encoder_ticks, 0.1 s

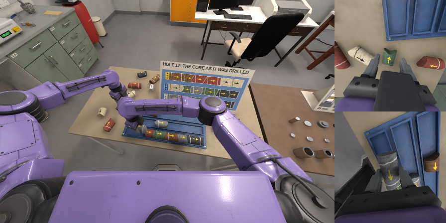R joints 74 -11 86 77 -72 -104 -131, 377 168 91, 0 -1 -100, 95 -32 0, 46. L joints 95 46 62 80 -59 -79 -60, 569 298 81, 0 0 -100, -91 41 0, 58. Torso joints 845. Base. Head 0 59. Camera 119 2 695, 51 0 -86, 0 -100 0
2896,1928,3027,2921,1228,866,561,46,3133,2570,2754,2963,1374,1149,1364,58,845,0,0,2048,2049,2719

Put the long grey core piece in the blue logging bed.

2881,1869,3035,2845,1216,869,442,34,3121,2566,2757,2914,1385,1145,1312,58,845,0,0,2048,2049,2719
